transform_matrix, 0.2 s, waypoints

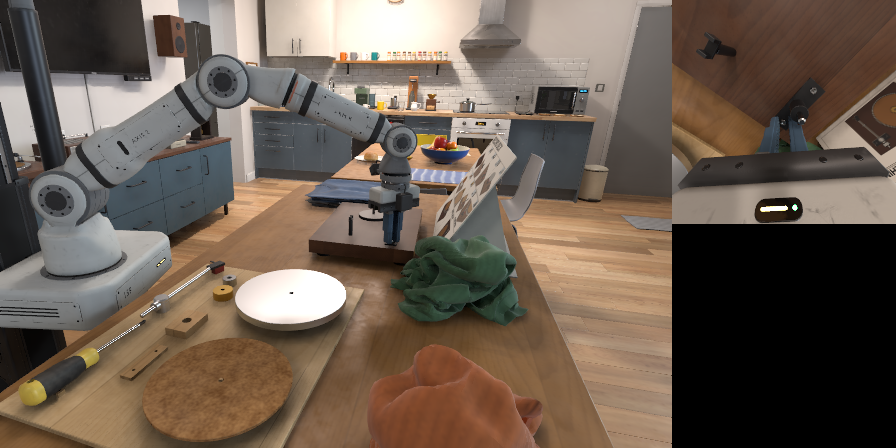R 741 99 63, 0 0 -100, 84 55 0, 13. Base. Camera 649 -790 401, -4 94 -33, 100 5 2
matrix: -0.550 0.835 0.001 0.741 0.835 0.550 0.000 0.099 -0.001 0.001 -1.000 0.063; gripper: 0.013
base: 0.000 0.000 0.000

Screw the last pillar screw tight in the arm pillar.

matrix: -0.551 0.834 0.004 0.740 0.834 0.551 -0.001 0.099 -0.003 0.002 -1.000 0.062
